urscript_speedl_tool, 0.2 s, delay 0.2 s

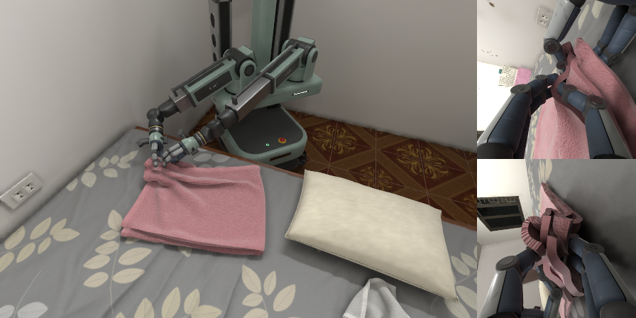R -322 726 644, 18 31 -93, -6 95 30, 10, tips 0 -21 147, 12 6 148, -12 6 147. L -281 691 634, -80 25 -55, 3 92 39, 0, tips 0 5 144, 12 -4 147, -12 -6 147. Camera 775, 1 73 69, 100 -1 0

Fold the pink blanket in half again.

speedl(in_tool([0.000, 0.000, 0.000, 0.00, 0.00, 0.00]), a=5) # right
rq_move(255) # right
set_thumb([0.000, 0.000, 0.000]) # right
set_index([0.000, 0.000, 0.000]) # right
set_middle([0.000, 0.000, 0.000]) # right
speedl(in_tool([0.000, -0.018, -0.004, 0.00, 0.00, 0.00]), a=5) # left
rq_move(226) # left
set_thumb([0.000, 0.064, 0.010]) # left
set_index([0.000, -0.060, 0.004]) # left
set_middle([0.000, -0.055, 0.004]) # left
